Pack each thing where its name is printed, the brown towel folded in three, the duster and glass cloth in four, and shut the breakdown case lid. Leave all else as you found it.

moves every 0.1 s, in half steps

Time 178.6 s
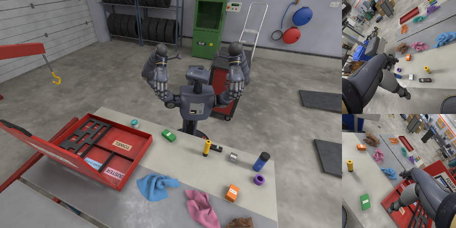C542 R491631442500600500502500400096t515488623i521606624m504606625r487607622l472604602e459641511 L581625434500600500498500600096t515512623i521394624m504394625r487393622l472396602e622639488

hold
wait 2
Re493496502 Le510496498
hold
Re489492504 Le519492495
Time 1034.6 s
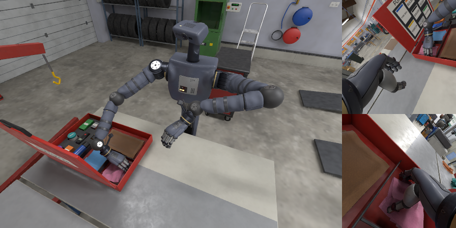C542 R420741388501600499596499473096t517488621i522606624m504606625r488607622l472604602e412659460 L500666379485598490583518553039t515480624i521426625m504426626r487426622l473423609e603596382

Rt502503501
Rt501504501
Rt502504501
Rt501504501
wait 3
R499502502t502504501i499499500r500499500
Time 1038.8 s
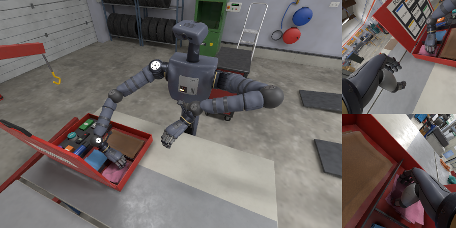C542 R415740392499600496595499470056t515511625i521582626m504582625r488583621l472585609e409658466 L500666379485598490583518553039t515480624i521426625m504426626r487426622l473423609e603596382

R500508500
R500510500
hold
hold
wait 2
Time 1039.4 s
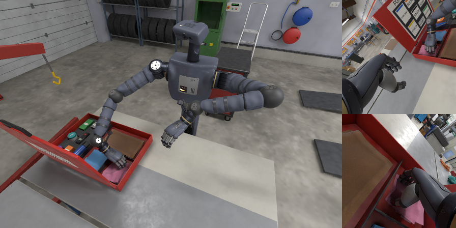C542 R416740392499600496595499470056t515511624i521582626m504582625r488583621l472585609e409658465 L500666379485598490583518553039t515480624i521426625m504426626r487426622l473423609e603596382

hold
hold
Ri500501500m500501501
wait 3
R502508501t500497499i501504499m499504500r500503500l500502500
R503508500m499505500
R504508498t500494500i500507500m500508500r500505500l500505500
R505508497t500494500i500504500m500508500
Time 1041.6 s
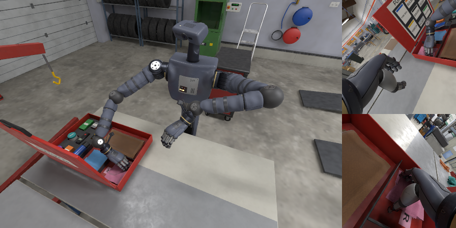C542 R419741390500600496595499469096t515490624i521603624m504608624r488601621l473597606e410659464 L500666379485598490583518553039t515480624i521426625m504426626r487426622l473423609e603596382

Rt500504501i500499501m501499501
Rm500497501
Ri500498501m500496501
Ri500498501m500495501
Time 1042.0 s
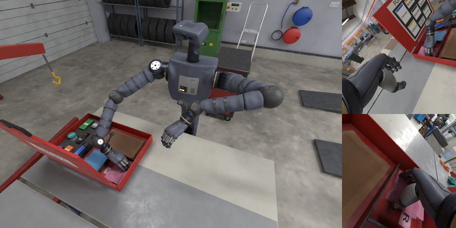C542 R419741390500600496595498469096t515493624i521603625m504607625r488601621l473597606e410659464 L500666379485598490583518553039t515480624i521426625m504426626r487426622l473423609e603596382

Ri500498500m500494501
R499502502i501498500m500493501
R499496502t500501501i500501500m500499501r500498500l500502499
R496490502t500506501i500502499m500499500r500497500
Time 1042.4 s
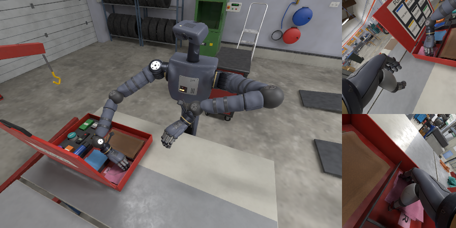C542 R419740390500600496595499470092t515493625i521599626m504603626r488600621l473597606e410659465 L500666379485598490583518553039t515480624i521426625m504426626r487426622l473423609e603596382

R496484502t500502500i500503499m500497500r500499500
R499478502502502501500i500500499l499503499
R500476500502508501500t500500499m500495500r500497500l499500500
R501476498500518500500i500502499m500496500
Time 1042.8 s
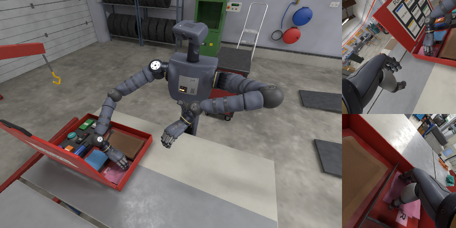C542 R419736390499600497594500467086t515496625i521595627m504599625r488599621l472598606e408656466 L500666379485598490583518553039t515480624i521426625m504426626r487426622l473423609e603596382

R500476497500526500500t500507499i500497498m500495500r500494500l500497501
R501476496501530498500t500502499m500495500r500495500l500499501
R503476497501534498500t500504500i501507498m500495500r500494500l500493503
R503476497500534500500t500505500i501512499m500495500r500494500
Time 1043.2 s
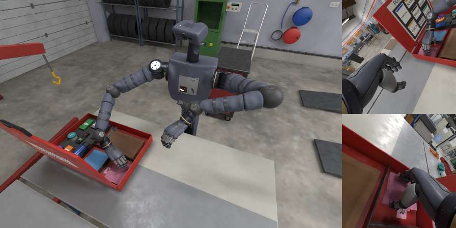C542 R419730389499600498583500444079t515501624i521599626m504592625r488591621l472592608e404653473 L500666379485598490583518553039t515480624i521426625m504426626r487426622l473423609e603596382

R503476497498534499500t500511500m500490500r500494500l501490502
R503476497498534499500t500503501i500493501m500501500r499500500l501500500e486476524
R503480497500534500500t500502500i500497501m500498500r500497500l500499500e486474520
R501484496500534500500t500503500i500493500m500495500r500495500l500496500
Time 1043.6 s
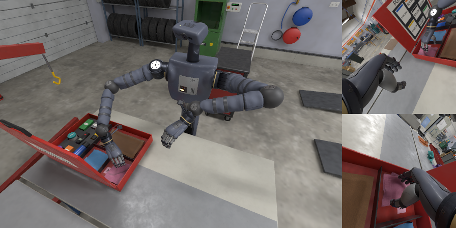C542 R419726388498600498568499427070t515507625i521595627m504589626r487588621l473589609e401648478 L500666379485598490583518553039t515480624i521426625m504426626r487426622l473423609e603596381

R503490497500534500500t500508499i500497498m500489500l500495500
R504496498500534500500t500508500i500494499m500495500r500495500l500497500
R506500499501534498500t500503500i500493499m500495500r500495500l500497500
R506500499501534498500t500503500i500490500m500496500r500495500l500496500
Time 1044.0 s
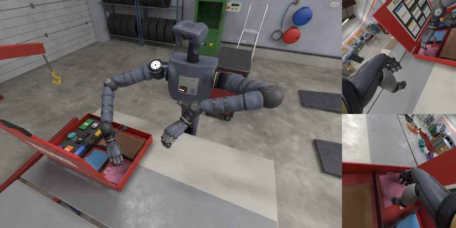C542 R420725388498600499547500412055t515515625i521590626m504580626r488580621l473583610e400646481 L500666379485598490583518553039t515480624i521426625m504426626r487426622l473423609e603596382

R506500499500534500500t500503500i500490500m500495500r500495500
R506502499500534500500i500489500l500497500
R506502499501534498500t500503500i500490500m500497500r500496500l500496500
R506502499501534498500t500504500i500495500
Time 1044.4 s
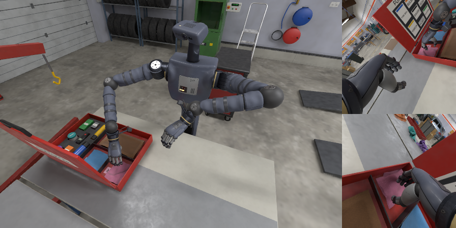C542 R421725388499600500520500402041t515518625i521574626m504574626r488574621l473577609e399645482 L500666379485598490583518553039t515480624i521426625m504426626r487426622l473423609e603596382

R506500499500534500500t500504500i500496500m500497500r500497500l500497500
R506502499500534500500i500497499l500498500
R505500497500534500500t500506499i500494499m500497499r500497500l500497500e504510495
R507502498500536500500t500501500i500498500m500499500
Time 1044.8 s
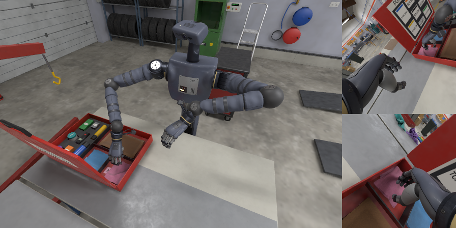C542 R422725387499600500495500400032t515524624i521569625m504571625r488571621l473574609e400647483 L500666379485598490583518553039t515480624i521426625m504426626r487426622l473423609e603596382

R506500499500536500500t500505499i500497500m500498500r500497500l500497500
R504502501501534498500t499500500i500501500m500499500
R504502498500532500500t500505499i500498499m500498499r500498500l500497500
R504506498500528500500t500499500i500500501m500499500
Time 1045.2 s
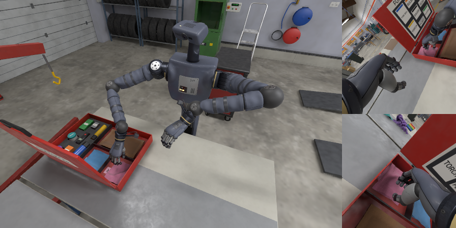C542 R423726387499600500470500405027t515526624i521568625m504569625r488568621l473570609e401651482 L500666379485598490583518553039t515480624i521426625m504426626r487426622l473423609e603596382

R503510500500522500500t501504500i500498500m500499500
R503518500500512500500t500498500i500501500m500501500
R502522501500504500500t500504500i500498500m500499500r500499500
R500524503t500500501m500498500
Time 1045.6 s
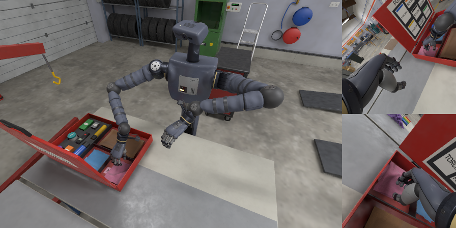C542 R424730388499600501462500407025t515528624i521568625m504569625r488568621l473570609e403654480 L500666378485598490583518553039t515480624i521426625m504426626r487426622l473423609e603596382

R500524503t500502500i500499500m500499500
R502524501t500499500m500499500
R502522501i500499500m500499500l500499500
R500514500
